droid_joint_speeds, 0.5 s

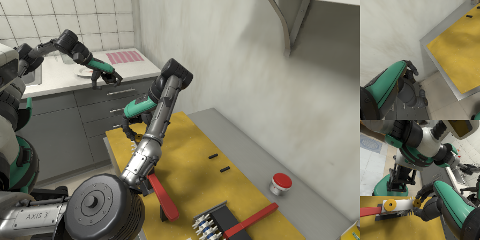R joints 116 37 -83 82 141 -111 -88, 429 -121 218, 0 0 -100, -86 51 0, 20, tips 15 27 124, 24 63 125, 6 61 125, -10 40 64, -21 39 58. L joints 127 74 -83 131 87 -90 57, 417 219 210, 0 0 -100, -100 0 0, 28, tips 16 -17 107, 16 -77 107, 6 -44 74, -10 -40 66, -22 -39 60. Torso joints 214. Base. Camera 299 -564 613, 42 69 -59, 87 -49 6

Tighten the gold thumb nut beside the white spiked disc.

[0.26, 0.65, -0.17, 0.75, -0.32, 1.12, 1.70, 0.96, 0.005, 0.019, -0.006, -0.002, -0.008, -0.002, 0.000, -0.007, -0.003, 0.000, 0.000, -0.009, 0.000, 0.000, -0.006, 0.00, 0.01, 0.00, 0.00, 0.00, 0.00, -0.01, 0.71, 0.000, 0.000, 0.000, 0.000, 0.000, 0.000, 0.000, 0.000, 0.000, 0.000, 0.000, 0.000, 0.000, 0.000, 0.000, -0.001, 0.000, 0.000, 0.000]
